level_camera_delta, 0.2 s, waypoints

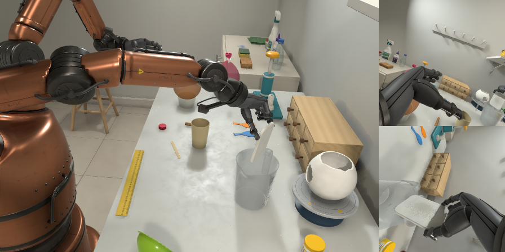R 210 418 670, 49 76 -42, 65 -1 76, 44, tips 14 1 105, 12 78 105, 5 38 53, -9 36 47. L -145 376 1149, 58 19 -79, -81 23 -54, 81, tips 13 10 103, 18 -89 104, 3 -89 105, -11 -90 102. Camera 670, 2 53 85, 100 -3 0

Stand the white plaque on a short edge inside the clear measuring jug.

R500528500501496500485t500519499i502480500m500500500r500500500 L500500500
